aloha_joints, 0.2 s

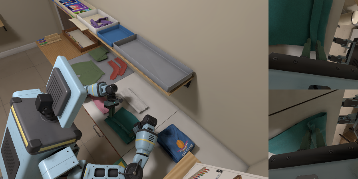R joints 112 45 -70 83 110 -106 -47, 516 -251 799, -43 31 -85, -90 -6 43, 15. L joints 101 11 -56 82 93 -99 -14, 497 -30 798, -37 -43 -82, -90 -6 44, 15. Torso joints 259. Base. Camera 195 -604 1831, 44 49 -75, 76 -64 3
[1.757, 0.191, -0.976, 1.431, 1.615, -1.727, -0.246, 0.14, 1.946, 0.785, -1.230, 1.441, 1.922, -1.858, -0.826, 0.14, 0.259, 0.000, 0.000, 0.000]

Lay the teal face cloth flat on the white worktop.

[1.765, 0.195, -0.980, 1.448, 1.597, -1.722, -0.245, 0.22, 1.946, 0.796, -1.222, 1.464, 1.911, -1.837, -0.829, 0.22, 0.259, 0.000, 0.000, 0.000]
